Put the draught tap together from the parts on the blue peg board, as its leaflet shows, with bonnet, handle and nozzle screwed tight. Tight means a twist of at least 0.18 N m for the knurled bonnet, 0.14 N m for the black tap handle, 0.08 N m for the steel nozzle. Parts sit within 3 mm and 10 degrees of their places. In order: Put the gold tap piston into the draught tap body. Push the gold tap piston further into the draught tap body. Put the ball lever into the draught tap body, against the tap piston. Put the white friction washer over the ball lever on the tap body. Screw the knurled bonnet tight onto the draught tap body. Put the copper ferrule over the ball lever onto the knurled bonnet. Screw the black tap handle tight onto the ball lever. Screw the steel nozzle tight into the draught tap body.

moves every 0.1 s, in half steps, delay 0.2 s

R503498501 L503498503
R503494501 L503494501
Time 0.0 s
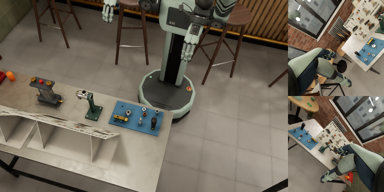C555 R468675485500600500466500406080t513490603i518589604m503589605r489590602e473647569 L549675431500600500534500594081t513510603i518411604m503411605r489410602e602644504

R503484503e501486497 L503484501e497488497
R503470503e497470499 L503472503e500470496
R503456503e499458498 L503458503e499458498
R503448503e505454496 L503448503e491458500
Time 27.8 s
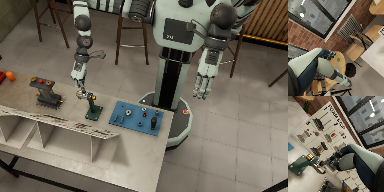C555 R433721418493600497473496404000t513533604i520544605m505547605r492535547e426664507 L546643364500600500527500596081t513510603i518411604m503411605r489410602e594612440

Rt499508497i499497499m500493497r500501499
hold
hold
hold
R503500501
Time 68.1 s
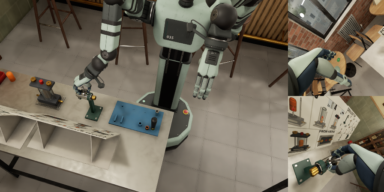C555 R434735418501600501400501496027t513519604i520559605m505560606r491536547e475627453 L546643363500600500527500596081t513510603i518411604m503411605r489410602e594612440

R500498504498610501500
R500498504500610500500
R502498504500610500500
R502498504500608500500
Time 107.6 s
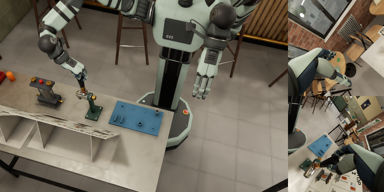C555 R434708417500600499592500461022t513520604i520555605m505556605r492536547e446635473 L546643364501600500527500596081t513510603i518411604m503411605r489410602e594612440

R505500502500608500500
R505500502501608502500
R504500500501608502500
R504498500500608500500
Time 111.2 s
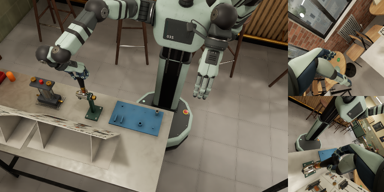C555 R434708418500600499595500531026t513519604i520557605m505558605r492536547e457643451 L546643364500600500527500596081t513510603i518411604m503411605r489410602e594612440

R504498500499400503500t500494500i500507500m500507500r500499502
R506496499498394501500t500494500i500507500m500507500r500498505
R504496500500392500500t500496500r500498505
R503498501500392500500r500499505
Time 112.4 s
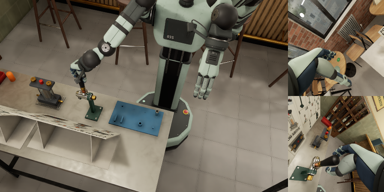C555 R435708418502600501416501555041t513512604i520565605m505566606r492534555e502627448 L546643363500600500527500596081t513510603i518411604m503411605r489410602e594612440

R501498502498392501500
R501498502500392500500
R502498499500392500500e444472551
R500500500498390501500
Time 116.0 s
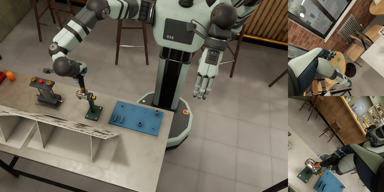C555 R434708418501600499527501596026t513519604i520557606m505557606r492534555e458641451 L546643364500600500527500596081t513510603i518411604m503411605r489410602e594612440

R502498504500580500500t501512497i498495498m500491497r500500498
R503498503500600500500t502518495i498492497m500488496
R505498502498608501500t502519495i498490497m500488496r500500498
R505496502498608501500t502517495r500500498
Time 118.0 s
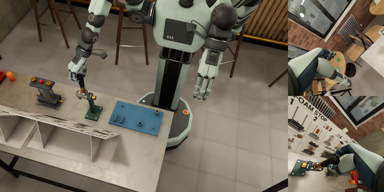C555 R434709418500600501424501435022t513522604i521555605m505557606r492536546e475610481 L546644363500600500527500596081t513510603i518411604m503411605r489410602e594612440

R503498503502610499500
R503498503502610499500
R503498503500610500500
R503498503500608500500t499517495i498492498
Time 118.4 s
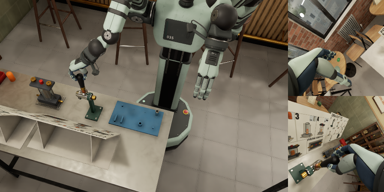C555 R434709418501600500401501511022t514521604i521555605m505557605r492536546e489615464 L546644363500600500527500596081t513510603i518411604m503411605r489410602e594612440

R504498505500608500500
R504498505500608500500
R504498505502610499500
R506498504501608497500
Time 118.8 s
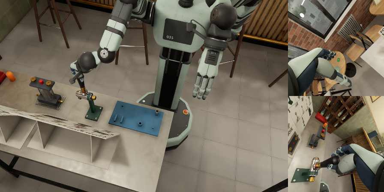C555 R434709418500600500440500580022t513521604i520555605m505557605r492536546e488626449 L546643363500600500527500596081t513510603i518411604m503411605r489410602e594612440

R506498504499608498500
R506498504500608500500t499514496i499494498m500489496e452562480
R506498504500608500500t499512497m500490497e435528507
R506498504499608498500e419504530
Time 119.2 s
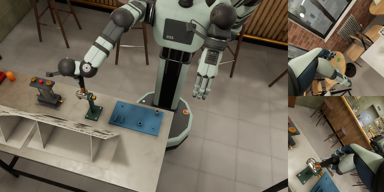C555 R434709418500600499517501599022t512521604i520555605m505557605r492536546e482644438 L546643364500600500527500596081t513510603i518411604m503411605r489410602e594612440

R506498504499608498500t499511497i499495499e413492545
R505498502500606500500t499513497m500490496e413488556
R505498502500590500500t499514496e424490556
R505496502500570500500t500515496i499494498m500489496e437496550
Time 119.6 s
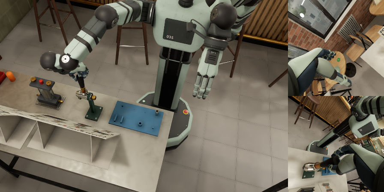C555 R434709418500600499583500556022t512521604i520555605m505557606r492536546e467645443 L546643364500600500527500596081t513510603i518411604m503411605r489410602e594612440

R504496500500540500500t500517495i499493498m500488495
Rt501518495
hold
hold
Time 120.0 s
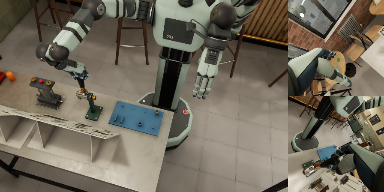C555 R434709418500600500599500516022t512521604i521554605m505557606r492536546e454644453 L546643364500600500526500596081t513510603i518411604m503411605r489410602e594612440

Rt500513496i499495498m499490496
R503498503498494501500t500505499i499498500m500497499
R505498502498492501500t500499500i500501500m501500500
R504498500500488500500m501501500
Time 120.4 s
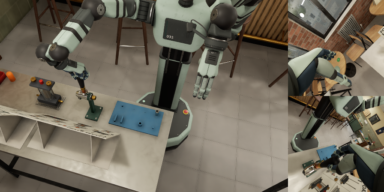C555 R434709418500600500599500516022t512521604i521555605m505557606r492536546e454644454 L546643364500600500527500596081t513510603i518411604m503411605r489410602e594612440

R504498500500468500500t500499500i500501500m500501500
R503498501501442502500i500501500
R503498501499418503500t499497500i500503500m500503500
R503498501498400501500t499494500i500508500m500506500r500499503
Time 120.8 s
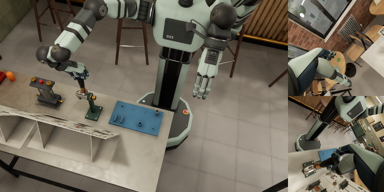C555 R434709418500600499594500533026t512519604i521557605m506559606r492536546e456643452 L546643364500600500527500596081t513510603i518411604m503411605r489410602e594612440

R503498501500392500500t500494500i499509499m500507499r500499504
R503498501500390500500i499506500m500504499r500500505
R503498501500390500500r500499505
R503498501498392501500r500499504
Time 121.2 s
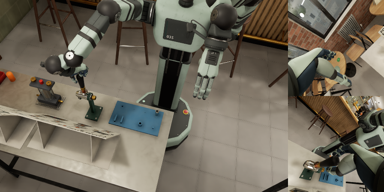C555 R434709417501600499547500588039t512514604i521565605m506565605r492535549e470640445 L546643363500600500526500596081t513510603i518411604m503411605r489410602e594612440

R503498503498392501500r500499503
R503496503498392501500
R503496501501390502500r500500501
R503498501501390502500r500500501
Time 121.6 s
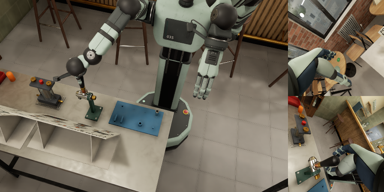C555 R434709418502600500468501595041t512513604i520566605m506566605r492534554e488633443 L546643363500600500527500596081t513510603i518411604m503411605r489410602e594612440

R503500501498392501500e540458541
R503498501497392499500e494442560
R501498502500390500500e468442567
R499498503501390502500
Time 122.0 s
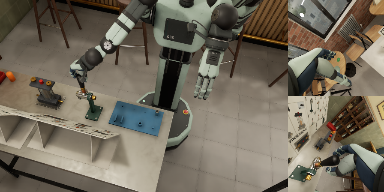C555 R435709418501600500409501541041t512512604i520566605m506566605r492534555e504625449 L547644363500600500527500596081t513510603i518411604m503411605r489410602e594612440

R501500502498390501500
R503498501498390501500e451470552
R503498501500390500500
R501498502500390500500
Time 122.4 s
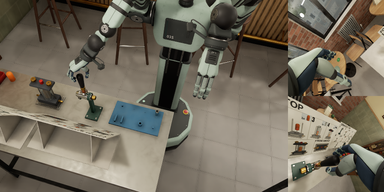C555 R435709418501600501408501461041t512512604i520566605m506566605r492534555e498614463 L546643364500600500527500596081t513510603i518411604m503411605r489410602e594612440

R499498503499390498500
R497498503498390501500
R498498505498390501500
R502498504500390500500e405540523
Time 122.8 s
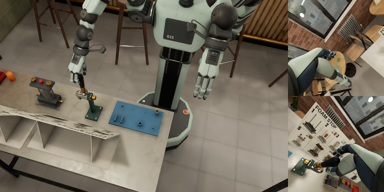C555 R435709418500600501465501407041t512512604i520566605m506566605r492534555e479611476 L546643364500600500527500596081t513510603i518411604m503411605r489410602e594612440

R503498501500390500500
R501498502500390500500
R502500504500390500500
R502500504500390500500
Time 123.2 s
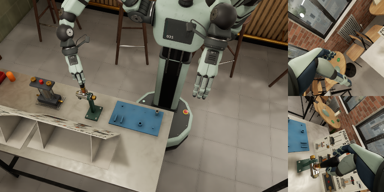C555 R434708418499600500544500410041t512512604i520566605m506566605r492534555e459618482 L546643364500600500527500596081t513510603i518411604m503411605r489410602e594612440

R502498504500390500500
R502498504500392500500
R502498504500392500500
R502498504501392502500
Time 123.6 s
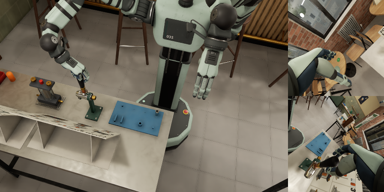C555 R434708417499600499596500472041t512512604i520566605m506566605r492534555e447632475 L546643363500600500527500596081t513510603i518411604m503411605r489410602e594612440

R499498503501392502500e497558449
R501500502503392501500e525524443
R505498502503390501500e548496437
R507496501500394500500e564480437
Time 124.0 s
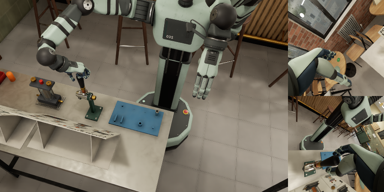C555 R433709417500600498587501550041t512512604i520566605m506566605r492534555e441647466 L546643363500600500527500596081t513510603i518411604m503411605r489410602e594612440

R507496501500408500500e566476447
R504498505500430500500e559482456
R502498504500460500500
hold
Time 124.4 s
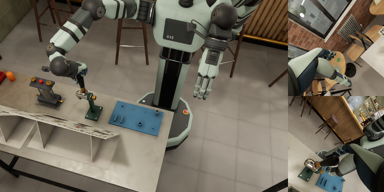C555 R434709417501600499531501595041t512512604i520566605m506566605r492534555e453644454 L546643363500600500527500596081t513510603i518411604m503411605r489410602e594612440

R500500504
hold
Rt500502500i500498500m500498500
R505498502501502502500t500505500i500495500m500495500
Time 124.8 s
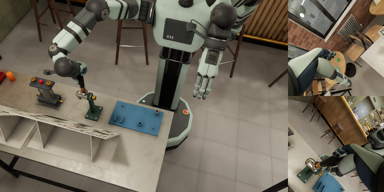C555 R434709418501600499521501598041t512512604i520566605m506566605r492534555e458642451 L546643364500600500527500596081t513510603i518411604m503411605r489410602e594612440

R503496503501504502500i500495500
R503498503500504500500t500504500i500494500m500495500
R502498504500506500500t500504500i500494500m500495500
R503498503500508500500t500504500i500494500m500495500
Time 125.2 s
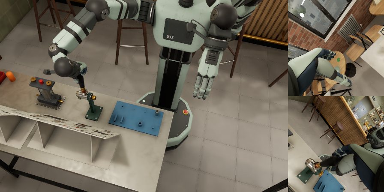C555 R434708418501600500522500597032t512517604i520562605m506561605r492534555e458642451 L546643363500600500527500596081t513510603i518411604m503411605r489410602e594612440

R503498503498512501500t500504500i500494500m499500500
R503498503498532501500t500501500i500499500m500501500
R503500503500558500500t501506499i499496499m500496499r500500499
R503500503500582500500t502514497i498493498m500492498r500500497
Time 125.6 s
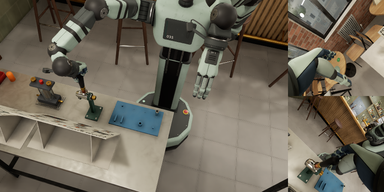C555 R434708418500600499531501595026t512519605i521556606m505559605r492534555e457642452 L546643364500600500527500596081t513510603i518411604m503411605r489410602e594612440

R502498504500600500500t502510498i499494498m500494498
R502498505498608501500t502511497i499493498m500494498
R504498505498608501500t502513497i499492498m500493498r500500498
R503498503500608500500t503515496i498491497m500492497r500500498
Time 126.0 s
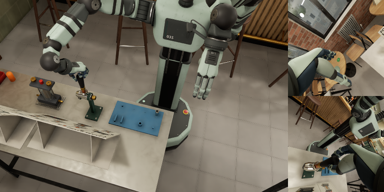C555 R434709418500600499582500557023t512521604i520556606m505558605r492534553e449642460 L546643363500600500527500596081t513510603i518411604m503411605r489410602e594612440

R503498503500608500500t503517495i498490497m499491497r500500498
R503498503500608500500t503518495r500500498
R503498503500610500500r500500498e499464586
R503498503500610500500r500500498
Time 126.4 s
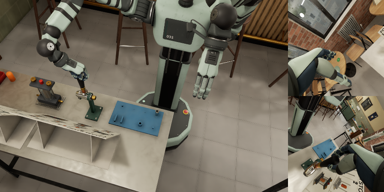C555 R434709418499600500598501481023t512521604i520556605m505557605r492534551e443635476 L546643364500600500527500596081t513510603i518411604m503411605r489410602e594612440

R503498503499608503500
R504498500501608502500
R504498500501608502500r500501499e544454524
R503498501498608501500e569440489
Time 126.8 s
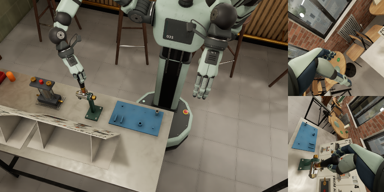C555 R434709418499600500553501415022t512521604i520556605m505557605r492534548e445628494 L546643364500600500527500596081t513510603i518411604m503411605r489410602e594612440

R503498503498610501500e596434451
R503498503501610502500e615440420
R503498501503608501500i498489497r499501499
R503498501500608500500
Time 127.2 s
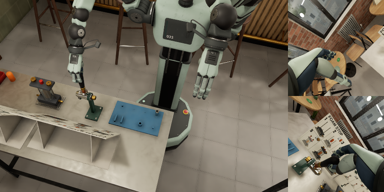C555 R434709418500600501474501403022t512522604i520556605m505558605r492535548e459616494 L546643363500600500526500596081t513510603i518411604m503411605r489410602e594612440

R503498503500608500500
R503500501501610502500
R503500501501610502500
R503500501500610500500
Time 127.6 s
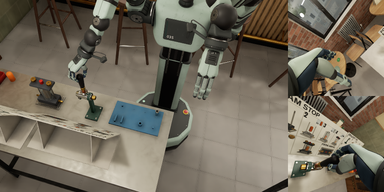C555 R434709418501600501413501451022t513522604i520557606m505557605r491536547e480610476 L546643363500600500527500596081t513510603i518411604m503411605r489410602e594612440

R501500502500610500500
R499500503500610500500
R499500503500610500500
R502498504500608500500
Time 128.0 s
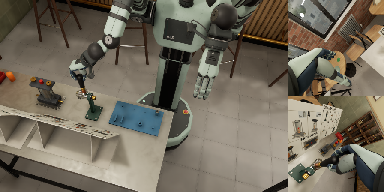C555 R434709418501600501405501531022t513522604i520556606m504557605r491536547e490617459 L546643363500600500527500596081t513510603i518411604m503411605r489410602e594612440

R502498504500608500500t501517495
R500498504500608500500
R502498504500610500500
R502500505500608500500
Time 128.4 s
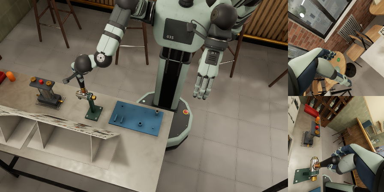C555 R434709418501600500457501590022t512521604i520556606m504557605r491536547e487630446 L546643363500600500527500596081t513510603i518411604m503411605r489410602e594612440

R502500505499608498500e452562480
R502500505499608498500e433528508
R502500505499608498500e419504530
R502498505499608498500e413492545
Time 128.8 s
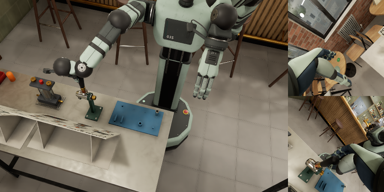C555 R434709418500600499536501593022t512521604i520556605m504557605r491536547e479646438 L546643363500600500527500596081t513510603i518411604m503411605r489410602e594612440

R502498505499606498500e412490557
R503498503500592500500e424496556
R503498503500570500500e440502547
R503498503500538500500
